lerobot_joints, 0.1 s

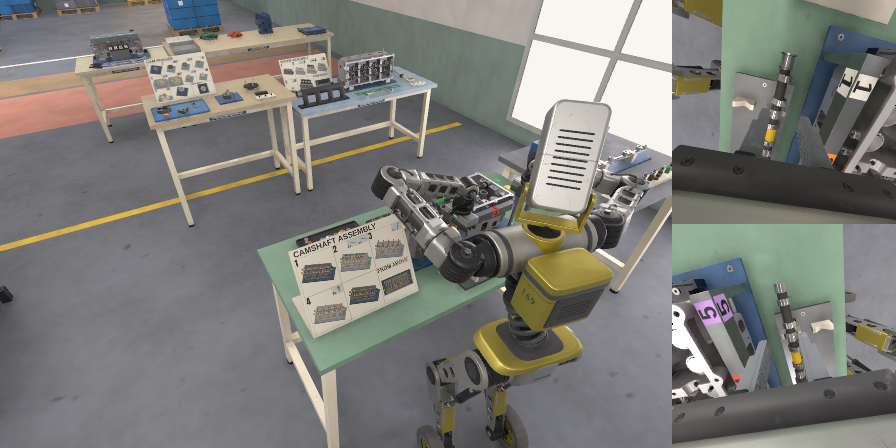R joints 81 64 -75 116 -91 98 -50, 391 -270 167, 0 0 -100, -98 -20 0, 34. L joints 111 22 -107 119 -77 74 14, 328 41 161, 1 1 -100, 98 20 1, 34. Torso joints 413. Base. Camera -543 699 1042, 76 -19 -62, -27 -96 -3
{"right_j1.pos": 81.3, "right_j2.pos": 63.8, "right_j3.pos": -75.3, "right_j4.pos": 115.9, "right_j5.pos": -90.7, "right_j6.pos": 97.8, "right_j7.pos": -50.2, "right_grip.pos": 31, "left_j1.pos": 110.6, "left_j2.pos": 22.3, "left_j3.pos": -107.2, "left_j4.pos": 118.9, "left_j5.pos": -77.4, "left_j6.pos": 73.5, "left_j7.pos": 13.6, "left_grip.pos": 31, "t1.pos": 412.8, "forward.pos": 0.0, "left.pos": 0.0, "turn_left.pos": 0.0}

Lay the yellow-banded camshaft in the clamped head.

{"right_j1.pos": 74.8, "right_j2.pos": 64.6, "right_j3.pos": -79.1, "right_j4.pos": 116.2, "right_j5.pos": -96.8, "right_j6.pos": 90.4, "right_j7.pos": -50.9, "right_grip.pos": 31, "left_j1.pos": 104.7, "left_j2.pos": 20.8, "left_j3.pos": -112.7, "left_j4.pos": 119.6, "left_j5.pos": -86.1, "left_j6.pos": 68.5, "left_j7.pos": 16.9, "left_grip.pos": 31, "t1.pos": 415.7, "forward.pos": -0.1, "left.pos": 0.0, "turn_left.pos": 0.0}
